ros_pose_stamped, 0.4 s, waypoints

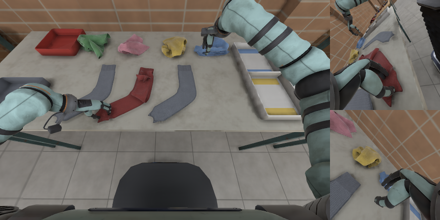R 672 -186 121, 0 0 -100, 100 0 0, 31, tips 13 18 104, 18 61 105, 3 61 105. L 392 265 14, -1 -1 -100, -50 87 0, 29, tips 13 -18 104, 18 -60 105, 4 -60 105. Base. Head 0 49. Camera 193 1 447, 46 0 -89, 0 -100 0
right_pose: {position: {x: 0.6725, y: -0.1863, z: 0.1207}, orientation: {x: -0.706, y: -0.708, z: 0.001, w: 0.002}}
right_gripper: {position: 0.0306}
right_thumb: {thumb_x: 0.0129, thumb_y: 0.0178, thumb_z: 0.1040}
right_index: {index_x: 0.0176, index_y: 0.0609, index_z: 0.1050}
right_middle: {middle_x: 0.0033, middle_y: 0.0612, middle_z: 0.1050}
left_pose: {position: {x: 0.3923, y: 0.2649, z: 0.0143}, orientation: {x: 0.259, y: -0.966, z: 0.002, w: 0.003}}
left_gripper: {position: 0.0292}
left_thumb: {thumb_x: 0.0128, thumb_y: -0.0183, thumb_z: 0.1040}
left_index: {index_x: 0.0180, index_y: -0.0599, index_z: 0.1049}
left_middle: {middle_x: 0.0036, middle_y: -0.0603, middle_z: 0.1054}
base: {forward: 0.0000, left: 0.0000, turn_left: 0.000}
head: {pan: 0.000, tilt: 0.849}

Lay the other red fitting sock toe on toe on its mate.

right_pose: {position: {x: 0.6722, y: -0.1863, z: 0.1210}, orientation: {x: -0.706, y: -0.708, z: 0.000, w: 0.002}}
right_thumb: {thumb_x: 0.0130, thumb_y: 0.0177, thumb_z: 0.1040}
right_middle: {middle_x: 0.0033, middle_y: 0.0611, middle_z: 0.1050}
left_pose: {position: {x: 0.3924, y: 0.2645, z: 0.0134}, orientation: {x: 0.260, y: -0.966, z: 0.001, w: 0.003}}
left_gripper: {position: 0.0204}
left_thumb: {thumb_x: 0.0133, thumb_y: -0.0274, thumb_z: 0.1026}
left_index: {index_x: 0.0175, index_y: -0.0549, index_z: 0.1040}
left_middle: {middle_x: 0.0036, middle_y: -0.0565, middle_z: 0.1043}
base: {forward: -0.0001, left: 0.0000, turn_left: 0.000}
